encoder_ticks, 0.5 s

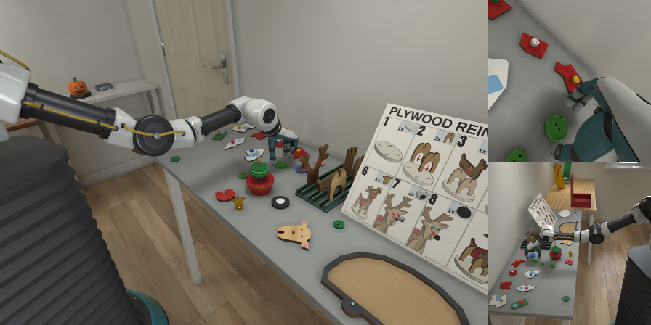R joints 48 23 45 18 -55 -3, 638 -477 817, 0 0 -100, 97 -24 0, 54, tips 15 12 124, 24 81 125, 6 81 125, -10 41 66, -21 39 60. Torso joints 336. Base. Camera -139 -858 1297, 72 49 -50, 53 -85 -8
2591,2312,2556,2252,1422,2014,54,15,12,124,24,81,125,6,81,125,-10,41,66,-21,39,60,336,0,0,2048

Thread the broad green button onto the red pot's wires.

2588,2306,2522,2252,1465,2005,54,15,12,124,24,80,125,6,81,125,-10,41,66,-21,39,59,336,0,0,2048
